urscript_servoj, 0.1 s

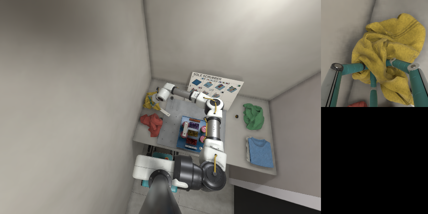R joints 78 13 -102 77 -104 46 -1, 559 182 835, 22 40 -89, -29 -84 -45, 7, tips 0 -4 198, 11 9 199, -12 4 198. Torso joints 413. Base. Camera 46 5 1915, 40 7 -92, 16 -99 0
servoj([1.3553, 0.2262, -1.7812, 1.3521, -1.8068, 0.7989, -0.0144])
rq_move(244)
set_thumb([0.000, -0.004, 0.198])
set_index([0.011, 0.009, 0.199])
set_middle([-0.012, 0.004, 0.198])
set_torso([0.413])
set_base([0.000, 0.000, 0.0000])

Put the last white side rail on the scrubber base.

servoj([1.3512, 0.2259, -1.7812, 1.3523, -1.8141, 0.7915, -0.0053])
rq_move(255)
set_thumb([0.000, 0.006, 0.194])
set_index([-0.005, -0.003, 0.192])
set_middle([0.007, -0.004, 0.190])
